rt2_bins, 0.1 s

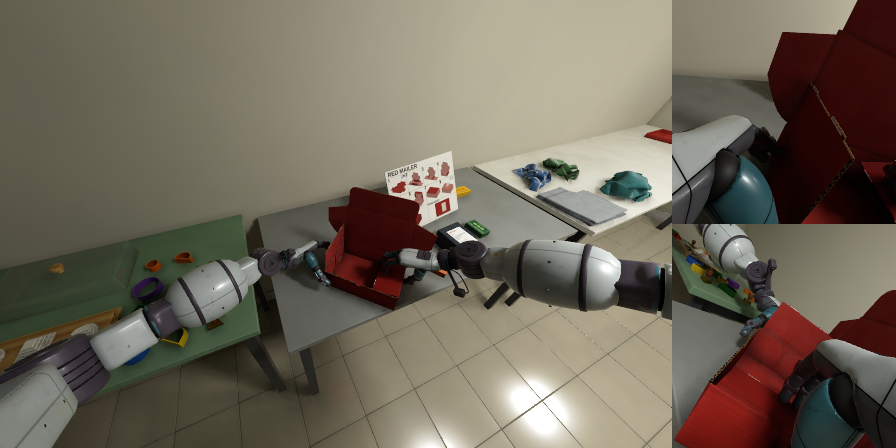R 626 -213 852, 19 29 -94, 41 85 35, 60, tips 22 16 154, 30 96 154, 5 98 155. L 680 16 835, -15 -78 -60, -99 16 4, 119, tips 21 22 147, 30 -138 149, 6 -139 150. Base. Head 0 42. Camera 157 0 1516, 74 0 -67, 0 -100 0

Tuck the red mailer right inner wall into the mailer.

0 127 126 126 128 128 128 166 128 128 128 128 128 128 128 127 128 128 128 128 128 128 128 0 128 128 128 128 128 128 128 128 128 128 128 128 128 128
